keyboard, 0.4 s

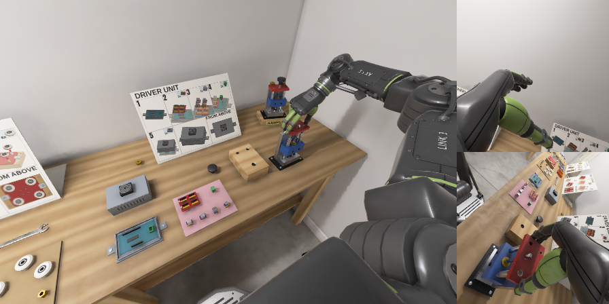R 253 399 532, -9 99 11, -88 -3 -47, 85, tips 15 -5 125, 24 94 126, 7 95 126, -10 43 56, -22 42 51. L -350 -25 156, 25 41 88, 83 37 -41, 96, tips 15 12 123, 21 -106 124, 4 -106 125, -13 -107 122, -28 -104 102. Base. Head -29 45. Camera 583, 0 71 70, 100 0 0

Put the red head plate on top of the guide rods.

R> f8 s1 x15 middle -1 1 0 L> a1 s1
